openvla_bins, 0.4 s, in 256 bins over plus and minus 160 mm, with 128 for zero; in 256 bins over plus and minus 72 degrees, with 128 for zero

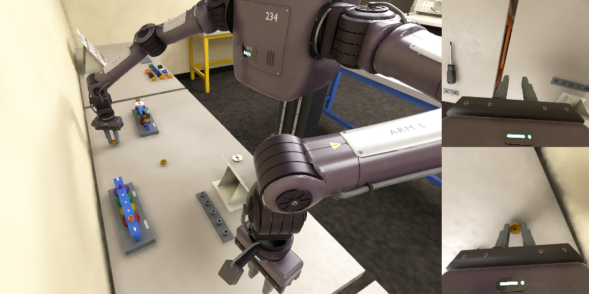R -501 -30 1160, -1 80 60, -100 -2 1, 24. L 76 254 474, -1 80 60, -60 -48 64, 28. Base. Camera 699, 0 -80 -60

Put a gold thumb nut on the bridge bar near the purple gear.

129 97 103 128 128 128 1 128 128 128 128 128 128 65 128 128 128
